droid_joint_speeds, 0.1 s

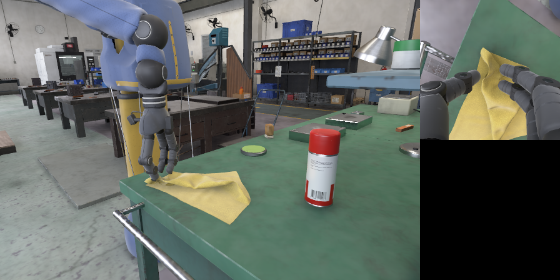R joints 100 50 -124 87 -64 7 12, 810 -475 898, 0 0 -100, -44 90 0, 31, tips 0 -28 177, 15 25 178, -15 26 178. Torso joints 788. Camera 1411 -822 1175, -72 64 -28, 67 74 -3

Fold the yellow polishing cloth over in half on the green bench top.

[0.26, 0.00, -0.05, 0.09, -0.11, 0.12, 0.05, 0.77, 0.000, 0.000, 0.000, 0.000, 0.000, 0.000, 0.000, 0.000, 0.000, -0.001]
